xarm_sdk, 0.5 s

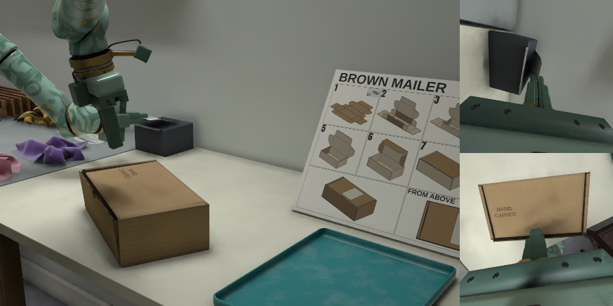R 475 -3 953, 21 2 -98, 9 -100 0, 0. L 678 440 883, 92 37 -14, 13 5 99, 0. Base. Camera 219 -890 1196, 46 84 -28, 88 -47 0
right.set_servo_cartesian([474.8, -3.1, 952.6, 180.0, -12.3, 5.2])
right.set_gripper_position(0)
left.set_servo_cartesian([678.1, 440.0, 883.4, 98.0, -0.1, 112.1])
left.set_gripper_position(1)
base.move(0.0, 0.0, 0.0)

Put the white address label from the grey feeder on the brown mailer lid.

right.set_servo_cartesian([474.6, -3.0, 952.7, 180.0, -12.3, 5.2])
left.set_servo_cartesian([658.2, 411.9, 918.5, 98.2, -0.1, 109.4])
left.set_gripper_position(0)
base.move(0.0, -0.1, 0.0)
